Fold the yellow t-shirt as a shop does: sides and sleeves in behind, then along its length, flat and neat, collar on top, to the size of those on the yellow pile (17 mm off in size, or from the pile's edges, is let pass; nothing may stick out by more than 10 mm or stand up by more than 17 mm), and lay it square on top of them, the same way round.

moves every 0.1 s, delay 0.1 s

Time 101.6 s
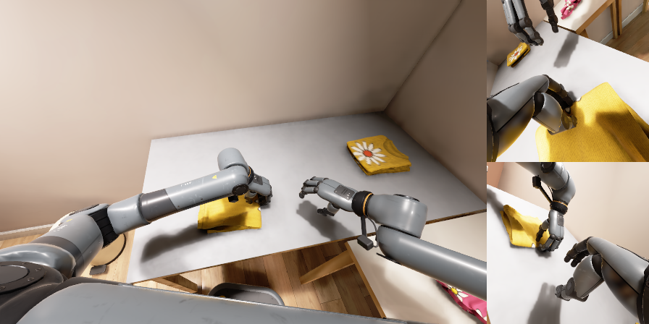C551 R553633316480596522435471570052t517513623i527581625m506581624r484582621e628558225 L510655327486599498401486491021t517470623i525433624m506432624r486434621e415605285

L498501500500500503500t501493498m500503499r500502500
L498501500499500503500t500494499i500504500m500503500r500502500
L498501500t500495499i500503500m500503500r500502500
L498500500500500502500r500502500
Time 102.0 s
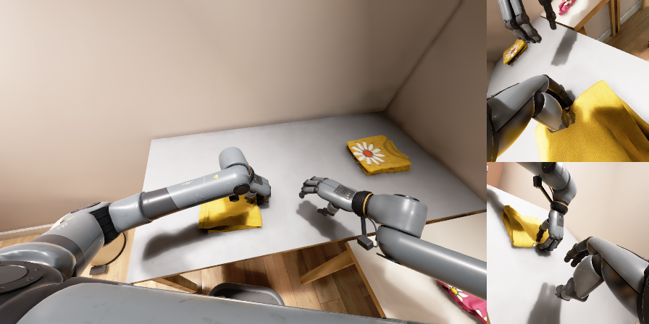C551 R553633316480596522435471570052t517513623i527581625m506581624r484582621e628558225 L509655327482598498402482491011t518464621i525438623m506435623r486437621e416604286

L499500500t500496499i500503499m500503500r500503500
Lt500496499i500503499m500503500r500503500
Lt500496499
Li500503500m500502500r500502500
Lt501496499i500503500r500502500
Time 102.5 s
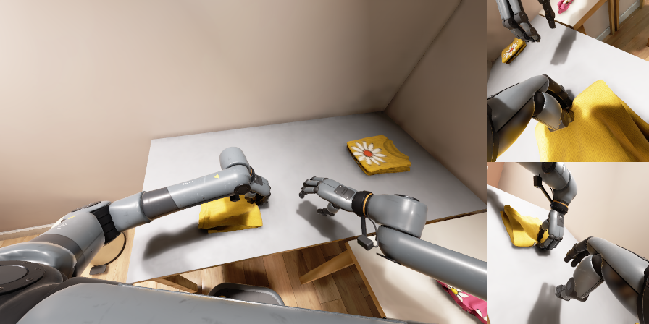C551 R553633316480596522435471570052t517513623i527581625m506581624r484582621e628558225 L509655327481598498402481491004t517460621i525440623m506439624r486440621e416604287

hold
Lt501498500m500502500r500502500
Lt501496499i500503499
Lt501493498i500505498m500503499r500502500
Lt501492498m500503499
Li500505499
hold
Li500506498m500503499r500502500
Lt501492497m500504499
Li499506498
hold
